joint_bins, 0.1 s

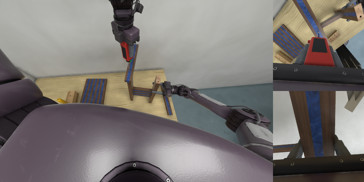R joints 46 35 -92 61 -9 68 37, 456 -32 281, -12 99 0, -99 -12 0, 64. L joints 143 29 -129 109 -68 39 -47, 453 148 575, 0 0 -100, -48 -88 0, 42. Torso joints 923. Base. Camera 112 14 893, 42 11 -90, 25 -97 0

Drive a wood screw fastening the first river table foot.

128 128 128 128 128 128 128 125 128 128 128 128 128 128 128 74 128 128 128 128
